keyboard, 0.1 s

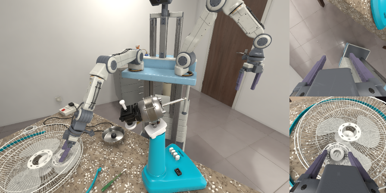R -431 570 473, -55 80 -22, -35 1 94, 70. L 560 312 686, 0 100 0, -100 0 -5, 80. Camera 666, -1 46 89, 100 2 0

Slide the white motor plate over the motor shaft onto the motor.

R> j1 x40
